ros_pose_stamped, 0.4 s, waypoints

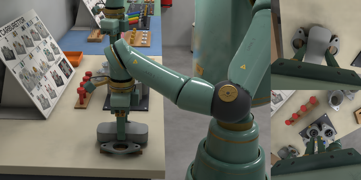R 402 -130 163, 0 0 -100, -62 -78 0, 11. L 439 175 41, 0 0 -100, -28 -96 0, 60. Base. Camera 590 1008 529, -20 -89 -40, -98 22 -1
right_pose: {position: {x: 0.4018, y: -0.1301, z: 0.1626}, orientation: {x: -0.944, y: 0.330, z: 0.001, w: 0.002}}
right_gripper: {position: 0.0109}
left_pose: {position: {x: 0.4389, y: 0.1749, z: 0.0406}, orientation: {x: 0.990, y: -0.143, z: 0.000, w: 0.001}}
left_gripper: {position: 0.0598}
base: {forward: 0.0000, left: 0.0000, turn_left: 0.000}

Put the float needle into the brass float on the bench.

right_pose: {position: {x: 0.3832, y: -0.2794, z: 0.1624}, orientation: {x: -0.916, y: 0.401, z: 0.001, w: 0.001}}
right_gripper: {position: 0.0092}
left_pose: {position: {x: 0.4388, y: 0.1747, z: 0.0414}, orientation: {x: 0.990, y: -0.143, z: 0.000, w: 0.000}}
left_gripper: {position: 0.0538}
